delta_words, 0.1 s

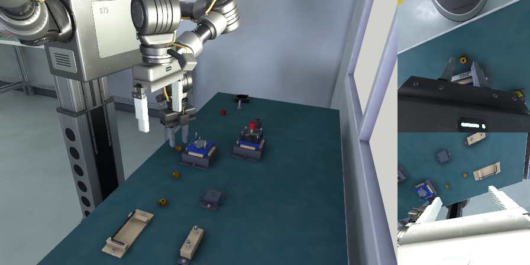R -80 260 569, 0 100 0, -50 0 -86, 110. L -64 478 840, 0 100 0, 83 0 55, 38. Base. Camera 515, 0 47 88, 100 -1 0

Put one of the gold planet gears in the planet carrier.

R right 0 L down 17 cw 1 B500500500
